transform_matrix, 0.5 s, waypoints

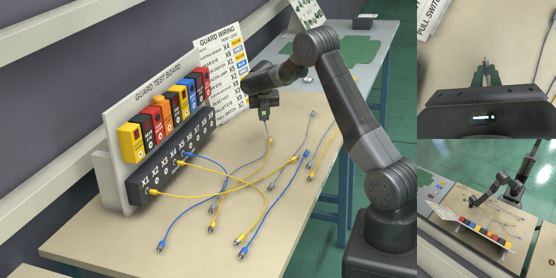R 585 -434 80, 16 -34 -93, -91 -42 0, 15. Base. Camera -36 1201 914, 42 -78 -46, -90 -42 -10
matrix: 0.389 -0.908 0.157 0.585 -0.840 -0.420 -0.343 -0.434 0.377 0.001 -0.926 0.080; gripper: 0.015
base: 0.000 0.000 0.000

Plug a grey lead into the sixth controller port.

matrix: 0.792 -0.522 0.319 0.633 -0.483 -0.853 -0.196 -0.287 0.374 0.002 -0.927 0.129; gripper: 0.000
